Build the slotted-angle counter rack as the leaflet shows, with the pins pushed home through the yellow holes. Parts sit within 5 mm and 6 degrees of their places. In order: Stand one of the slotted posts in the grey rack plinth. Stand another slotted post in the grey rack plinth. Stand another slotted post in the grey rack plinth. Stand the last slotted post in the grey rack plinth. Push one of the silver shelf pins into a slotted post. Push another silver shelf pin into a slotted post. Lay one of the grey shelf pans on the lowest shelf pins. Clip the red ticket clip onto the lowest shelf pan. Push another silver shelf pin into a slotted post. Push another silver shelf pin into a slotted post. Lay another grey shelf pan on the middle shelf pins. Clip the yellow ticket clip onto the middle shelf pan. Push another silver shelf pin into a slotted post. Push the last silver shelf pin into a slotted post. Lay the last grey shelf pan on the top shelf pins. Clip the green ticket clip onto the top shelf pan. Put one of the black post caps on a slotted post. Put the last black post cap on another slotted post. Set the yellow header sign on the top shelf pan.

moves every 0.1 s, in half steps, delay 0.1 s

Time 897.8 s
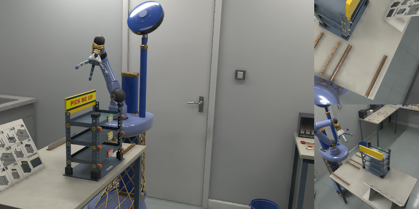C511 R395563773485587452405500530142t500392627i595555629m405555629e392533880

hold
hold
hold
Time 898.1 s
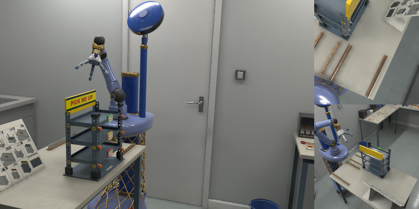C511 R395563773485587452405500530142t500392627i595555629m405555629e392533880

done
